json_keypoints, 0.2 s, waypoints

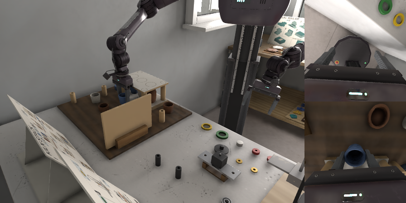R 386 -514 779, 0 -1 -100, -31 -95 1, 53. L 214 114 788, 22 -19 -96, 5 -98 20, 110. Base. Camera 1225 82 1322, -78 -40 -49, -45 89 -1
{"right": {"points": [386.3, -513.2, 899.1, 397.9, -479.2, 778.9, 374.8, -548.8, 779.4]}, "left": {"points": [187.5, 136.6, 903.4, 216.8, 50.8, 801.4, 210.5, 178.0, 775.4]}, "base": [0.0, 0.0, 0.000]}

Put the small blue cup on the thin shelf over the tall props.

{"right": {"points": [385.9, -512.9, 942.6, 395.6, -483.4, 822.4, 375.7, -543.6, 822.7]}, "left": {"points": [187.2, 136.7, 903.4, 216.5, 50.9, 801.4, 210.3, 178.2, 775.5]}}
